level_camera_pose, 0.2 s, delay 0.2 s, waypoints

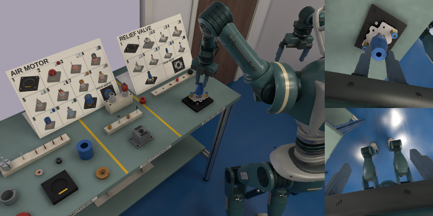R 623 678 1052, 0 100 0, 99 0 11, 110. L 225 799 998, 0 100 -1, 84 0 -55, 27. Base. Camera 920, 4 70 72, 100 -5 0
R656669513500600500599500511110 L556700500500600499584500445027 B500500500

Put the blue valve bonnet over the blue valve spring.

L556701500500600499584500445000
